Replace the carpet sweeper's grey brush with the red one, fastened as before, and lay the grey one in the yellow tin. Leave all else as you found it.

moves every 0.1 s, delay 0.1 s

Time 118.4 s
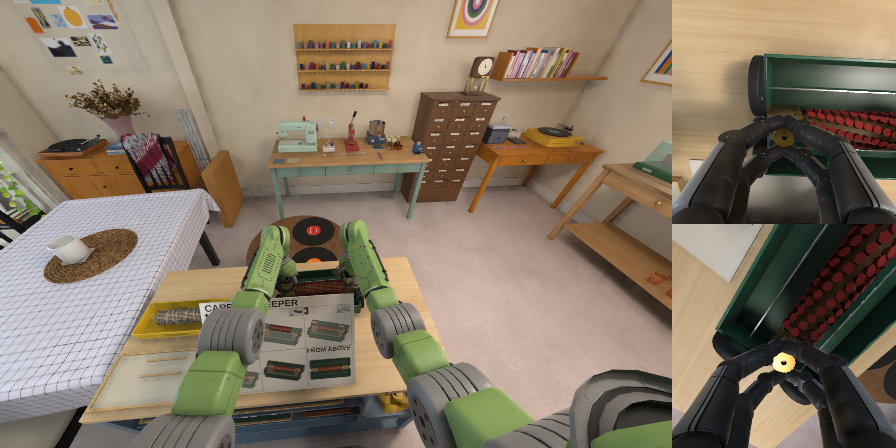C541 R519684379500600500456500590000t519494647i518504646m482506647r482496646e539622304 L459683373500600501598500482000t519504646i518494646m482495646r482505646e457610296

R500498498500558500500t500511494i500486492m500484491r500515491e500499503 L500498498500559500500t499492495i500516492m500515492r500485492e500498503
R500497498500554500500t500500498i500500498m500497497r500501497 L500497498500555500500t499502499i500502498m500501498r500498498
R500497498500536500500t500493500i500509500m500507500r500491500 L500497498500535500500t500509501i500493500m500492501r500508500
Rt499493501i500510501m500508501r500491501 L500497498500515500500t500509501i500492501m500492501r500509501
R500497498t499495501i500509502m500507501 Li500493501
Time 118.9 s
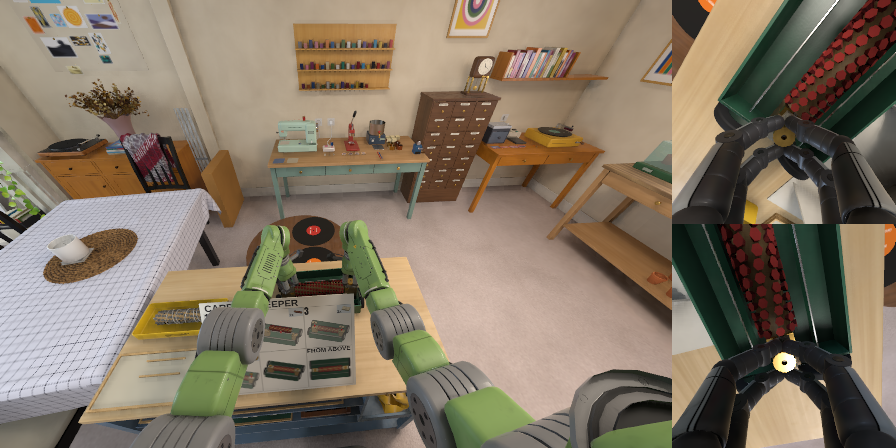C541 R519683379500600500517500599006t519488646i518510646m482511646r482490646e539622304 L459683373500600501568500427005t519511646i518489646m482489646r482511646e457609295

Rt500497500i500505501
Rt500498500i500502500r500498500 Lt500503501r500501500
Lm500499500
hold
L501500499
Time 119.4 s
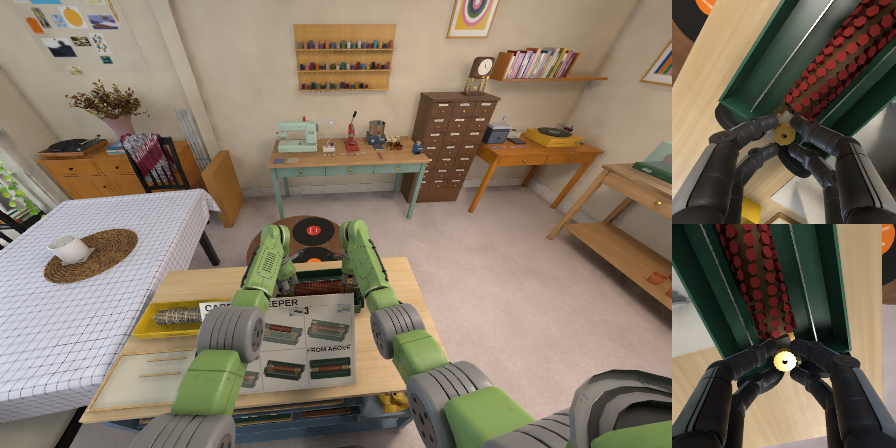C541 R519683379500600500516500599013t518486646i518515646m482515647r482486647e539622304 L459683373500600500568500427012t518514646i518486647m482486647r482514647e457609296

hold
hold
R500501499t501499500 L500502499
R500500499500495500500 L500501499500494500500t500503501
R500498499500475500500 L501499499500475500500
R500497498500455500500 L501497499500455500500
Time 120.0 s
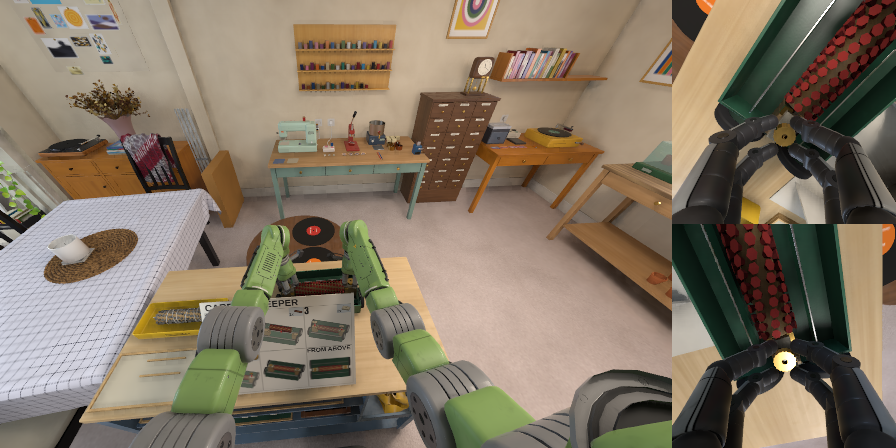C541 R519683379500600500511500599013t519486646i518515646m482515647r482486647e539622305 L458683373500600500573500431012t518514647i518486647m482486647r482514647e457609297

R500497498500444500500 L501498499500443500500
R501498498500442500500t500501500 L501498498501441500500t501502500
R501499499500442500500 L500498498501442500500t500499500
R500500498500442500500 L500498498500442500500t500498500
R499500499500441500500 L499499498500441500500
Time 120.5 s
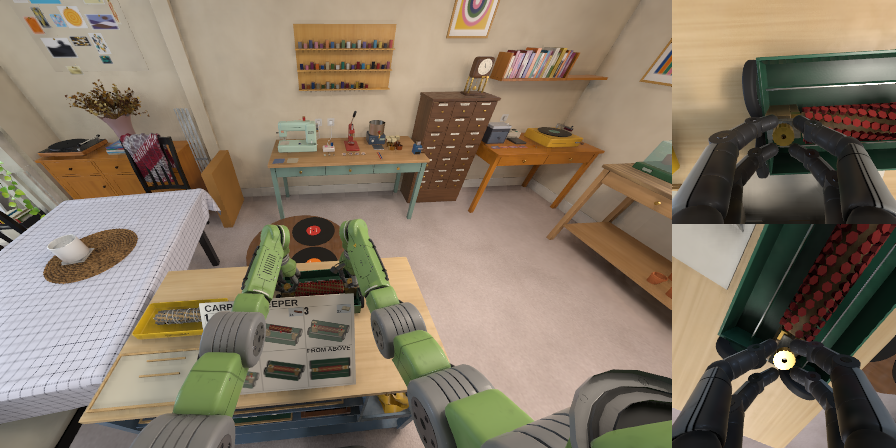C541 R519682379500600500423500564012t519486646i518514646m482515647r482486647e539621304 L459682373500600501597500523014t518516647i518486647m482486647r482514647e457614295

R500499499500441500500 L500499499500441500500
R500499499500442500500 L500500499500442500500
R500499499500442500500 L500499499500442500500
R500499499500441500500 L500500498500442500500
R501498499500441500500 L500500499500442501500r500502501
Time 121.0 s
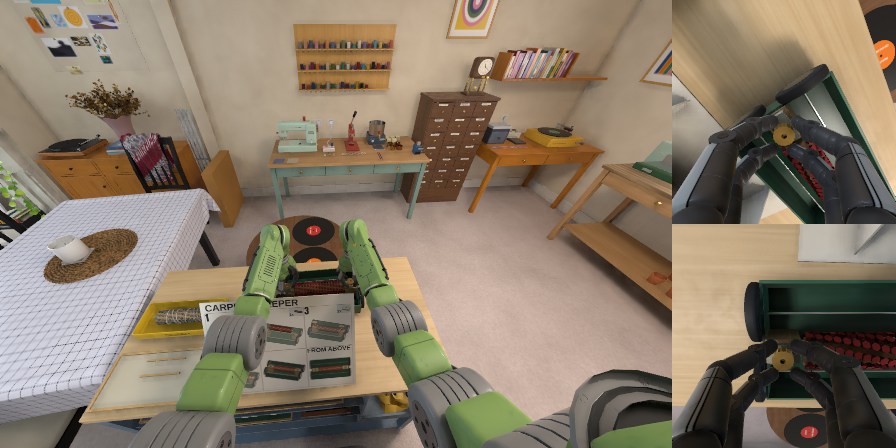C541 R520683379500600500406500467012t519486646i518514646m482515647r482486647e539618304 L459682373500600500530500595013t518515647i518486647m482486647r482513646e457617295

R501499499500442500500 L500499499500442500500t500500499r500501500
R500499499500442500500 L500498499500441500500
R500499498500442500500 L500499498500441500500
R500499497500442500500e500491501 L501499499500442500500
R500499498500442500500 L501499499500442500500
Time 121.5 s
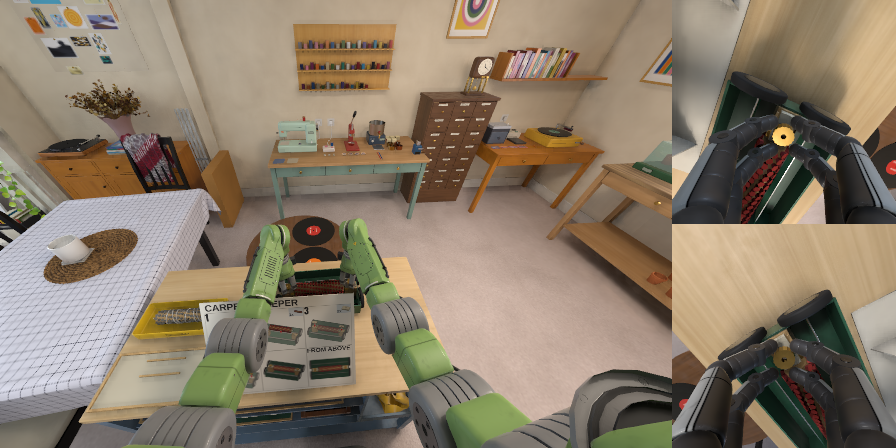C541 R520682379500600500490500400012t519486646i518514646m482514647r482486647e539616304 L459683373500600500427500568013t518515646i518486647m482486647r482514647e457620295

R500499499500441500500 L500499499500442500500
R500500499500441501500 L500500498500441500500
R501499499500442501500 L500500499500441500500
R501499498500442500500 L500499499500442500500
R500499498501442500500 L500498498500442500500
